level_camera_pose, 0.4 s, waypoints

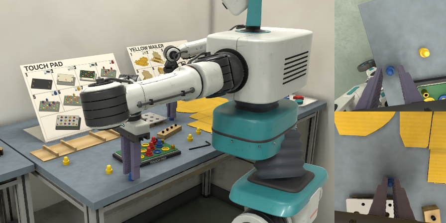R 18 508 1551, 0 100 0, 61 0 -79, 12. L -104 508 1013, 0 100 0, -61 0 79, 34. Base. Camera 1354, 0 30 95, 100 0 0
R505627638500600500561500421012 L474627503500600500439500579034 B500500500

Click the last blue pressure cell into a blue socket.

R505627638500600500561500421000 L474627503500600500439500579000
